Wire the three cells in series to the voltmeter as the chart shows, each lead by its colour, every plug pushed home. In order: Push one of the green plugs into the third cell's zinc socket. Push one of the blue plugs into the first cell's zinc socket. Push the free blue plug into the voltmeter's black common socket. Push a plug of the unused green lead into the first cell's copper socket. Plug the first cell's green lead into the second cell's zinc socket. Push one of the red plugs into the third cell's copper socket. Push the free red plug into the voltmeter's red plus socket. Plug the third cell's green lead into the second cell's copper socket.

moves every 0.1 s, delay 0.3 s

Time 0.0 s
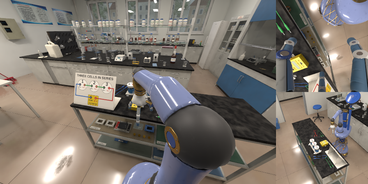C534 R498605354502600500407502464142t500418647i571541647m429541647e522536274 E478534

hold
E510504
E535513
E569525
E599535
E613540
E608539
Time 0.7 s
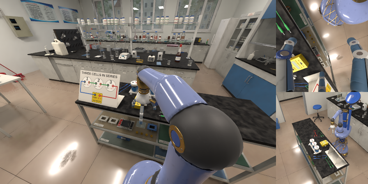C535 R507605354502600500405502470142t500418647i571541647m429541647e526535272 E482535

E583530
E549518
hold
hold
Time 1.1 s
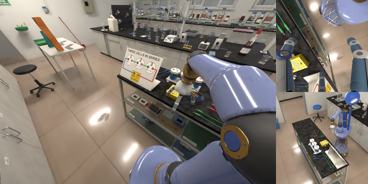C545 R561602339502600499401502515142t500418647i571541647m429541647e542532258 E508545

hold
hold
hold
hold
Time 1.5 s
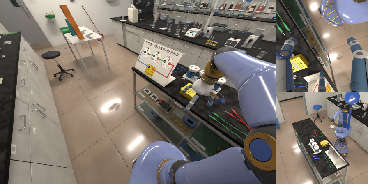C547 R573601331502600499404502526142t500418647i571541647m429541647e545531253 E515547

R500499500
R500494500e500495500
R500487500e500487500
R500481500e500480500
R500476500e500478500
R500474500e500478500
R500475500e500479500
